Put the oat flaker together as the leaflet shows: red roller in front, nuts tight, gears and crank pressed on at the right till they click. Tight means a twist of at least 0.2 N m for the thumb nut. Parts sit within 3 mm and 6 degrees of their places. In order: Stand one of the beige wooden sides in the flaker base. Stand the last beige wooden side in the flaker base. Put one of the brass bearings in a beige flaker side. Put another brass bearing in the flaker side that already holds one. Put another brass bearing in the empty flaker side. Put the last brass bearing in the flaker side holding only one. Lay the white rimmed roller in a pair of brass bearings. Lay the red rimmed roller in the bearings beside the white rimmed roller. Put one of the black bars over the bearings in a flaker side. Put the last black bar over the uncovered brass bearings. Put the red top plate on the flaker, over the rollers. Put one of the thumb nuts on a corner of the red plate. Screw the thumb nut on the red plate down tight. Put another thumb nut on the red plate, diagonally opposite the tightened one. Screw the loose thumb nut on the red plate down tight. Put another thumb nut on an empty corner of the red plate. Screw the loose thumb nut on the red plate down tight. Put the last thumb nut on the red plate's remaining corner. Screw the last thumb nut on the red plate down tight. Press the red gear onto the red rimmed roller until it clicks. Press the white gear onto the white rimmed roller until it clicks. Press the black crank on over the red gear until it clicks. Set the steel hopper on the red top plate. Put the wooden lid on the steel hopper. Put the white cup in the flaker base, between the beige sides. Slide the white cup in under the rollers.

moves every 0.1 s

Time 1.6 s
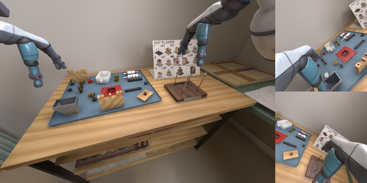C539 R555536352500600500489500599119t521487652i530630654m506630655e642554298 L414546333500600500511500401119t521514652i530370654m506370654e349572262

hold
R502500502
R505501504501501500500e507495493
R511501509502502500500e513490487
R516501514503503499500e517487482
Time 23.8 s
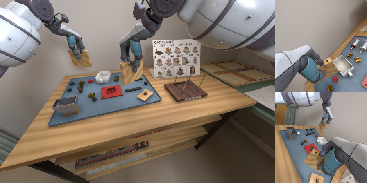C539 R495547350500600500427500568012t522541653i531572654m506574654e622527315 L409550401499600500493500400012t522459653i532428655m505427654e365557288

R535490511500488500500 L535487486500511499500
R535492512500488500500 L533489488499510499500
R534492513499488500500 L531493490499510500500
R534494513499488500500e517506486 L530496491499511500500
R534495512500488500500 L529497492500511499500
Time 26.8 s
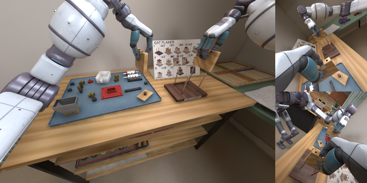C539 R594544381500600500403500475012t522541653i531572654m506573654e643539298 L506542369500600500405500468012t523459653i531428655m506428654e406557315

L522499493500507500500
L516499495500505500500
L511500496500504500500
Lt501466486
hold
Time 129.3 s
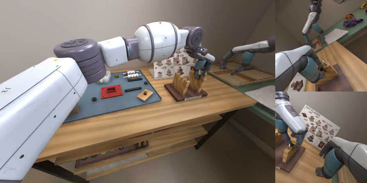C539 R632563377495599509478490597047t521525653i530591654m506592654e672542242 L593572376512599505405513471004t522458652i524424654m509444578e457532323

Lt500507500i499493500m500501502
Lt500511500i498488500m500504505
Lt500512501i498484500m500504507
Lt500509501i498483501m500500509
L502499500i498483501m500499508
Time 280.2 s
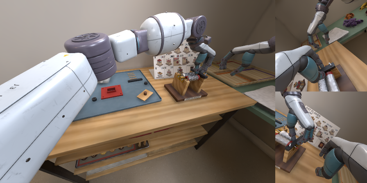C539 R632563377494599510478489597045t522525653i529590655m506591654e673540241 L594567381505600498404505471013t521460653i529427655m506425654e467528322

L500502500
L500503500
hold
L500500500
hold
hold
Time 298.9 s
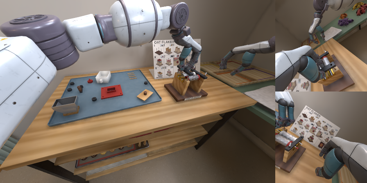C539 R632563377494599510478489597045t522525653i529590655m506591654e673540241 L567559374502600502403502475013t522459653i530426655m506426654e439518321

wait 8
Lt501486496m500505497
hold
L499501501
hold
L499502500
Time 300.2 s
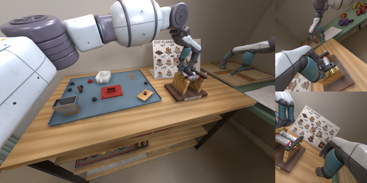C539 R632563377494599510478489597045t522525653i529590655m506591654e673540241 L567559374502600502403502475013t522460653i530427655m506426654e438519321

hold
L500502500
L500502500
hold
L500502500
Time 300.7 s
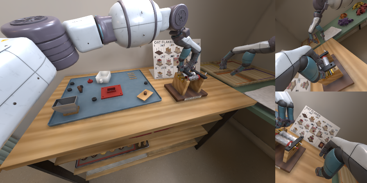C539 R632563377494599510478489597045t522525653i529590655m506591654e673540241 L566560374502600502403502474013t522460653i530427655m506426654e438519321

L500502500
L500503500
L500504500
L500504500
L500504501
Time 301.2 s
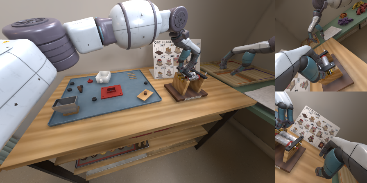C539 R632563377494599510478489597045t522525653i529590655m506591654e673540241 L566561374502600502403502474013t522460653i530427655m506426654e438520321

L500503501
L500504500
L500504500
L499504501e498497499
L500500500e500500500
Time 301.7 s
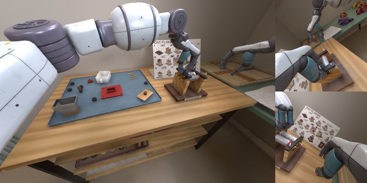C539 R632563377494599510478489597045t522525653i529590655m506591654e673540241 L566563374502600502403503474013t522459653i530426655m506426654e438520321

hold
hold
hold
hold
hold
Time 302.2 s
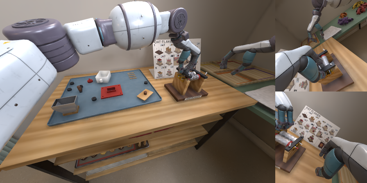C539 R632562377494599510478489597045t522525653i529590655m506591654e673540241 L566562374502600502403502474013t522460653i530427655m506426654e438520321

hold
L500501501
L499502500
L499503500m500504499
L500504500
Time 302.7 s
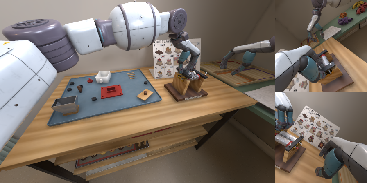C539 R632562377494599510478489597045t522525653i529590655m506591654e673540241 L566563374502600502403502474013t522459653i530426655m506426654e437521321

L500504500
L500504500
L500503500
L500502500
L500502500
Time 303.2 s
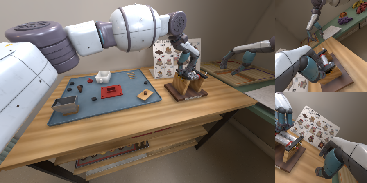C539 R632562377494599510478489597045t522525653i529590655m506591654e673540241 L566565374502600502403502474013t522459653i530426655m506426654e437522322

L500502500
L500502500
L500502500
L500502500
L500502501
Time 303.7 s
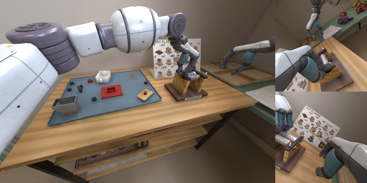C539 R632562377494599510478489597045t522525653i529590655m506591654e673540241 L566566374502600502403502474013t522459653i530427655m506426654e437522322

hold
hold
hold
Lt500490497i500507498m500503499
L500501500t500498500i500502500m500501500
Lt500501500i500499500m500499500
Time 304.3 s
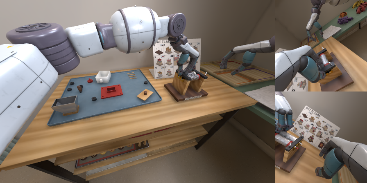C539 R632562377494599510478489597045t522525653i529590655m506591654e673540241 L566566374502600502403503474014t522460654i530426655m506426654e437522322

hold
Li500499500m500499500
Lt500501500i500498500m500498500
Lt500503500i500495500m500495500
Lt500505500i500492500m500493500
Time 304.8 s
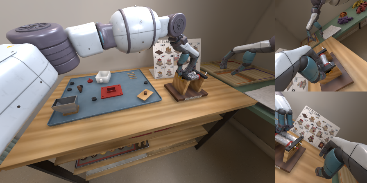C539 R632562377494599510478489597045t522525653i529590655m506591654e673540241 L566566374502600502403503474018t522463654i530424655m506424654e437522322

Lt500503500m500493501
L501500500t500501500i500494500m500494501
L501495500
L501488500i500501500
L500477500t500499499i500503500m500501500
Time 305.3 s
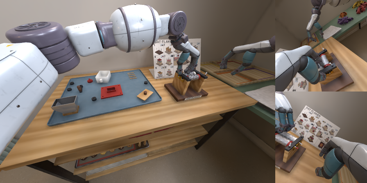C539 R632562377494599510478489597045t522525653i529590655m506591654e673540241 L567563374502600502403502475029t522465654i530416655m506416655e438521321

L498471499m500503500e501484497
L493477499500499500500m500504500
L487486500500498500500
L475495501
Re500501500 L464495502499498501500e469497494
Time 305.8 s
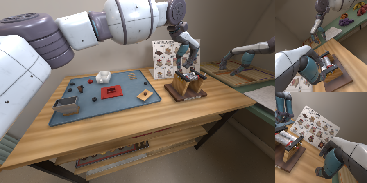C539 R632564377494599510478489597045t522525653i529590655m506591654e672540241 L561555374502600502404502473025t522464653i530419655m506420655e433518320

L453497501499497501500
L446496498t500503501i500498500m500497500e454497489
L444498497499498501500i500497500
L445499497499498501500t500502500i500498500
L449499499t500504500i500496500m500496500e459503486
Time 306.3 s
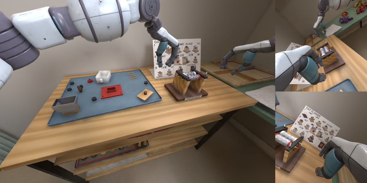C539 R632562377494599510478489597045t522525653i529590655m506591654e673540241 L534552373501600502405501469030t522467654i530417655m506417655e410517314

L452500501t500501500i500499500m500499500
L453501501t500504500i500497500m500497500
L452506501498500501500t500501500i500499500m500499500e466509486
L453507502t500504500i500496500m500496500
L454508501t500501500i500499500m500499500
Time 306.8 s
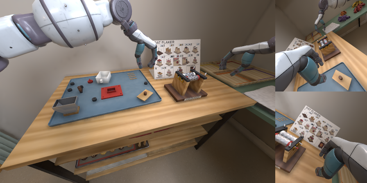C539 R632563377494599510478489597045t522525653i529590655m506591654e673540241 L508555374500600501405501468036t521470653i530414655m506413655e390522306

L455508500t500504500i500496500m500496500e470509483
L457507499500501500500t500501500i500499500m500499500
L458508499t500504500i500496500m500496500
L459510499t500501500i500499500m500499500e475510483
L459511500t500504500i500496500m500496500
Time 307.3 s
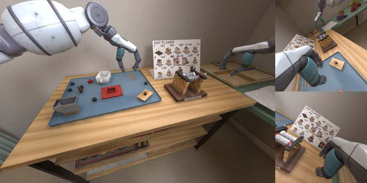C539 R632563377494599510478489597045t522525653i529590655m506591654e673540241 L485559373501600501405501469045t521474653i530409655m506409655e375527296

L459511500t500501500i499500500m500499500e477509482
L461513500t500504500i500497500m500497500
L463517500t500507500i500494500m500494500e480510482
L465524501t500510500i500490500m500491500
L466528502500501500500
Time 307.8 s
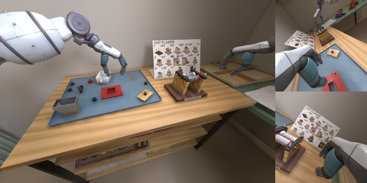C539 R632563377494599510478489597045t522525653i529590655m506591654e673540241 L465568373501600501405501469059t521481653i530402655m506402655e364534287

L472532501i500496500
L479527501500500499500e488512488
L485519501
L489511500
L494504500
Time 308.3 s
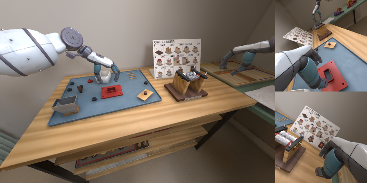C539 R632562377494599510478489597045t522525653i529590655m506591654e673540241 L454579373502600501405502470067t521485653i530399655m506399655e358539281

L498502500
hold
hold
hold
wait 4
L500502500
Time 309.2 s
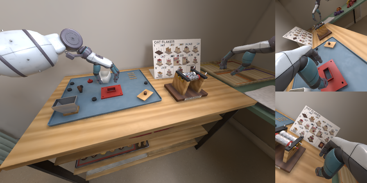C539 R632563377494599510478489597045t522525653i529590655m506591654e673540241 L454580373502600501405502470067t521485653i530399655m506399655e358540281

L500505500
L501510499
L502513498
L502517498
L502520499
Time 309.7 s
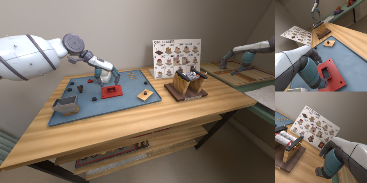C539 R632563377494599510478489597045t522525653i529590655m506591654e673540241 L454585373502600501405502470067t521485653i530399655m506399655e358542281

L501521500
L501517501e500504499
L501512500
L501507500
L501505500
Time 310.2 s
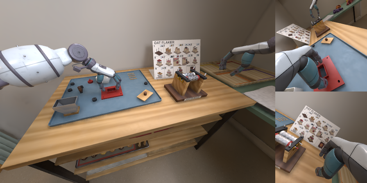C539 R632564377494599510478489597045t522525653i529590655m506591654e673541241 L455594373502600501405502470067t521485653i530399655m506399655e358546281

hold
hold
hold
hold
L500501500
L500502500
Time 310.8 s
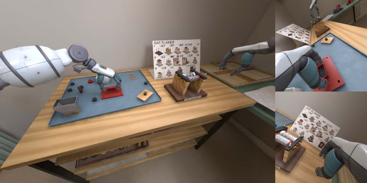C539 R632564377494599510478489597045t522525653i529590655m506591654e673540241 L455595373502600501405502470067t521485653i530399655m506399655e358546281

L500503500
L500503500
hold
L499502500
L500502500
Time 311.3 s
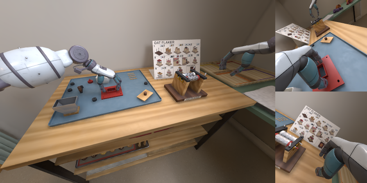C539 R632564377494599510478489597045t522525653i529590655m506591654e673540241 L455596373502600501405502470067t521485653i530399655m506399655e358547281

L500503500
hold
L500502500
L500503500
L500503500
L500500500
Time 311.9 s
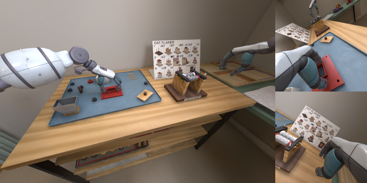C539 R632564377494599510478489597045t522525653i529590655m506591654e673541241 L455597373501600501405502470067t521486653i530399655m506399655e358548281

Lt501500500
hold
hold
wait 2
Lt500497500i500503500m500504500
Lt500495500i500505500m500505500
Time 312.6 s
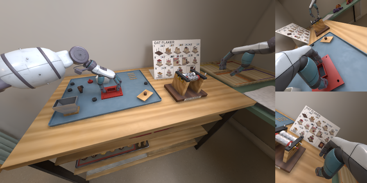C539 R632564377494599510478489597045t522525653i529590655m506591654e673540241 L455597373502600501405502470066t521485653i530399655m506399655e358548281

Lm500505500
Lt500495500i500505500m500506500
Lt500496500i500501500m500501500
Lt500496500
Lt500498499i500503499m500502499
Lt500491499i500508499m500506499
Lt501484498i500513498m500508498
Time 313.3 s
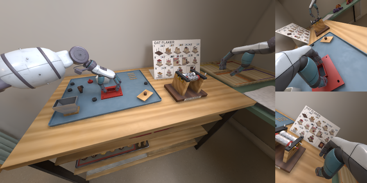C539 R632564377494599510478489597045t522525653i529590655m506591654e673540241 L455597373502600501405502470054t522479653i530405654m506405655e358548281

Lt501482497i500513498m500508498
Lt501481497i500513498m500508498
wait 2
L500499500
L499497500
L500495501
L500493501
L501491500
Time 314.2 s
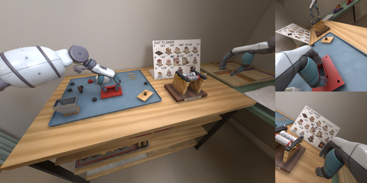C539 R632564377494599510478489597045t522525653i529590655m506591654e673540241 L455595373502600501405502470053t522479653i530406654m506406654e358547281

L500490499
L500489499
L500491500
L500493500
L500495500
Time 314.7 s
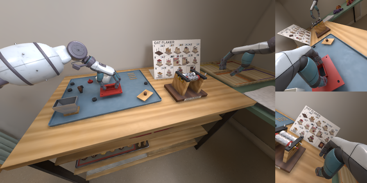C539 R632564377494599510478489597045t522525653i529590655m506591654e673540241 L455591373502600501405502470053t522479653i530406654m506406654e358546281

hold
hold
hold
L502495499
L505490499
L508483500
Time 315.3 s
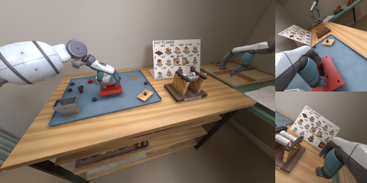C539 R632564377494599510478489597045t522525653i529590655m506591654e673540241 L456589373502600501405502470053t522479653i530406654m506406654e359545282

L511479501e505488506
L517474500
L522471499
L524471499
L524474501e513485512
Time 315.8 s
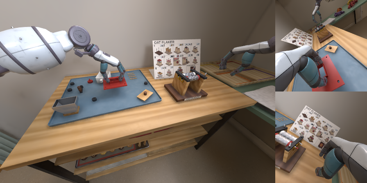C539 R632563377494599510478489597045t522525653i529590655m506591654e673540241 L465576373502600501405502470053t522479653i530406654m506406654e363538287

L526477502
L528478503
L530481501500501500500
L531480500e518487515
L532481499501501500500
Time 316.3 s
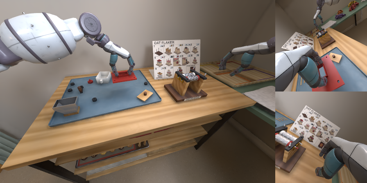C539 R632564377494599510478489597045t522525653i529590655m506591654e673540241 L480565374502600501404502471053t522479653i530406654m506406654e372532295

L533482499
L535482500500501499500e522487515
L536484500500501499500
L536486499500501500500
L536488499501501500500
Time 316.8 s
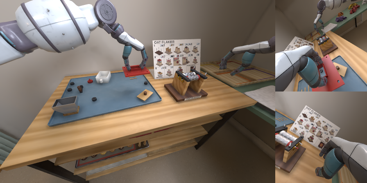C539 R632563377494599510478489597045t522525653i529590655m506591654e673540241 L497557374502600501404502472053t522479653i530406654m506406654e384526303

L537490500501501500500e526489514
L537492502500501500500
L537494503
L537498502500501500500e528494513
L536498501
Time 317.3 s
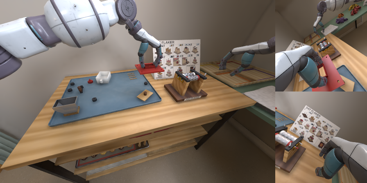C539 R632564377494599510478489597045t522525653i529590655m506591654e673540241 L518554375501600500403501474053t522479653i530406654m506406654e399522311

L536498501
L535498500501500499500
L536499499e526494509
L536499498
L538498497
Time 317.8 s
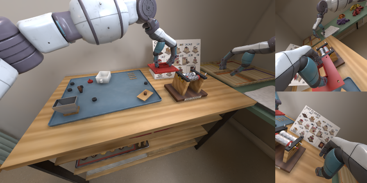C539 R632563377494599510478489597045t522525653i529590655m506591654e673540241 L537553375502600501403502474053t522479653i530406654m506406654e414519316

L538498498e531495508
L537499499
L536498499
L536499498e532495505
L536498500
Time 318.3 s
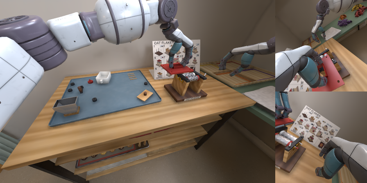C539 R632564377494599510478489597045t522525653i529590655m506591654e673540241 L557553375502600500403502474053t522479653i530406654m506406654e431518320

L536499501
L535500503
L533503503e533498502
L529505504
L524506503
